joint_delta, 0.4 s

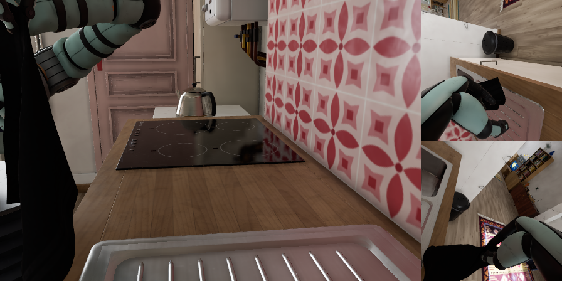R joints 149 14 -135 42 -103 145 -127, 526 -47 346, 0 0 -100, 14 -99 0, 0, tips 12 33 104, 14 44 105, 5 38 52. L joints 121 45 -81 118 105 -93 57, 432 7 190, 37 45 -81, -49 84 24, 20, tips 12 -17 104, 13 -62 105, 5 -36 62. Torso joints 232. Camera 955 -233 323, -60 75 -27, 78 62 0

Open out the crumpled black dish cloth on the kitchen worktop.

Rt504523489i504479489m500500500 L477468506515400503397501t499501500i501500500m500500500
